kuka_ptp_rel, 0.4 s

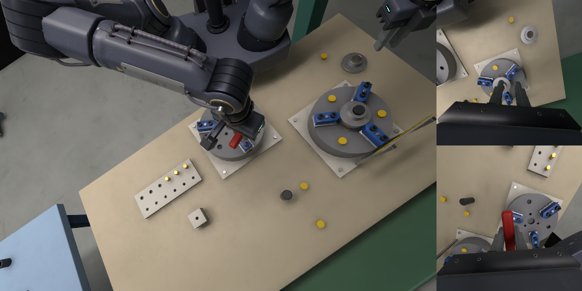R joints -5 48 42 91 -47 73 -75, 443 14 251, -1 1 -100, -66 -75 0, 20. L joints 26 -4 -2 113 -20 62 -20, 303 398 292, 0 -1 -100, 0 100 -1, 24. Torso joints 590. Base. Camera 638 22 763, -31 -14 -94, 13 97 -19

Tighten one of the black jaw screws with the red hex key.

R: PTP_REL {A1 0.63, A2 1.63, A3 0.77, A4 1.41, A5 -2.05, A6 -1.30, A7 -7.63}
R: GRIP(0.0)
